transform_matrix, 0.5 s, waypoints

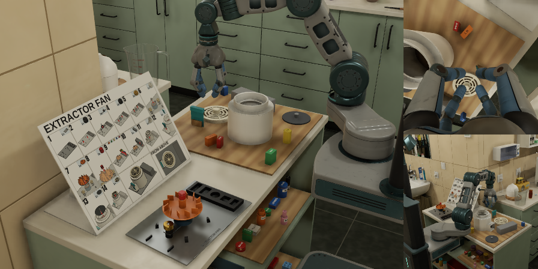R 584 -8 153, 0 0 -100, 95 -32 0, 36, tips 0 -27 157, 27 0 157, 0 27 157, -27 0 157. Base. Camera -175 1287 797, 46 -75 -47, -86 -51 -1
matrix: 0.321 0.947 -0.004 0.584 0.947 -0.321 0.002 -0.008 0.001 -0.004 -1.000 0.153; gripper: 0.036; thumb: 0.000 -0.027 0.157; index: 0.027 0.000 0.157; middle: 0.000 0.027 0.157; ring: -0.027 0.000 0.157
base: 0.000 0.000 0.000

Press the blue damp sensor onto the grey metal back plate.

matrix: 0.278 0.961 0.005 0.661 0.961 -0.278 0.003 -0.190 0.004 0.004 -1.000 0.130; thumb: 0.000 -0.028 0.157
base: 0.000 0.000 -0.001
